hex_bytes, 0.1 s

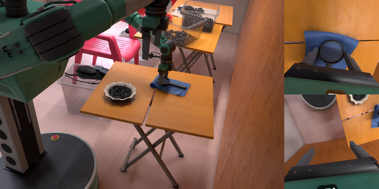R 56 376 794, 0 100 0, 36 0 93, 110. L 178 805 1285, -1 100 0, 42 0 91, 82. Camera 1453, 4 58 81, 100 -6 0

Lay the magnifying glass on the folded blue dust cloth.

8007FF8008008008000008057FE8147FE7FD80D1B7
